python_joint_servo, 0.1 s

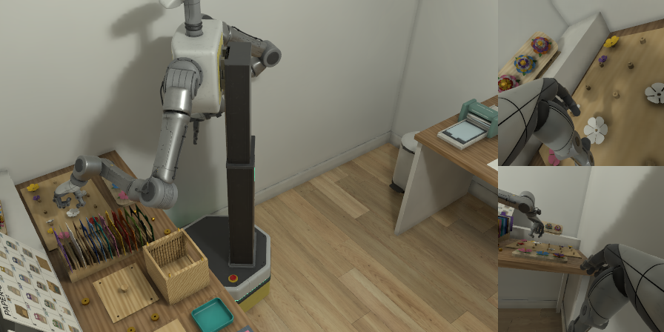R joints -55 37 -25 134 106 -5 -76, 162 -140 58, 32 54 -78, 87 16 47, 104, tips 9 -10 133, 25 112 135, 6 113 135, -11 113 131. L joints 6 46 -36 111 8 -65 54, 540 350 56, -1 6 -100, -99 -10 0, 25, tips 15 -22 122, 17 -79 123, 7 -47 80, -11 -43 71. Torso joints 868. Base. Camera -226 1709 1349, 3 -79 -62, -100 -4 0
right.servo_j([-0.957, 0.645, -0.444, 2.339, 1.846, -0.095, -1.332])
right.gripper.move(0.104)
right.move_thumb(0.009, -0.010, 0.133)
right.move_index(0.025, 0.112, 0.135)
right.move_middle(0.006, 0.113, 0.135)
right.move_ring(-0.011, 0.113, 0.131)
left.servo_j([0.105, 0.811, -0.624, 1.937, 0.148, -1.131, 0.950])
left.gripper.move(0.025)
left.move_thumb(0.015, -0.022, 0.122)
left.move_index(0.017, -0.079, 0.123)
left.move_middle(0.007, -0.047, 0.080)
left.move_ring(-0.011, -0.043, 0.071)
torso.move(0.868)
base.move(0.000, 0.000, 0.000)

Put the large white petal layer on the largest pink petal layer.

right.move_middle(0.007, 0.113, 0.135)
left.servo_j([0.099, 0.798, -0.625, 1.904, 0.127, -1.108, 0.954])
left.move_ring(-0.011, -0.044, 0.071)
